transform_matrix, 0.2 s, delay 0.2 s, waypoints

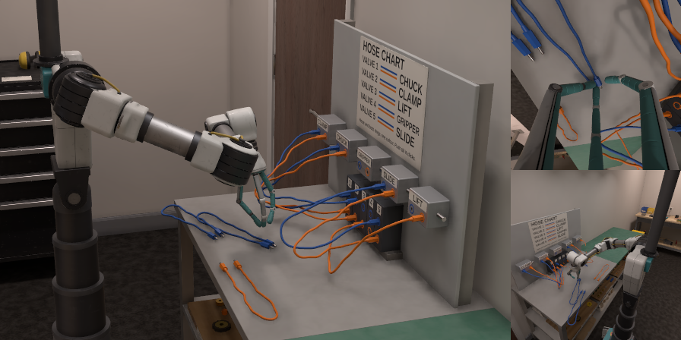R 519 -65 61, 13 -26 -96, 84 -47 25, 14, tips 0 -7 200, 23 14 200, -5 4 200. Base. Camera -142 -2156 1025, 27 90 -34, 96 -29 1
matrix: 0.518 0.845 0.133 0.519 0.840 -0.474 -0.264 -0.065 -0.160 0.248 -0.955 0.061; gripper: 0.014; thumb: 0.000 -0.007 0.200; index: 0.023 0.014 0.200; middle: -0.005 0.004 0.200
base: 0.000 0.000 0.000

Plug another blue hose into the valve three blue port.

matrix: 0.596 0.796 0.106 0.519 0.791 -0.560 -0.248 -0.065 -0.138 0.232 -0.963 0.053; gripper: 0.013; thumb: 0.000 -0.006 0.200; middle: -0.005 0.003 0.200
base: 0.000 0.001 0.000
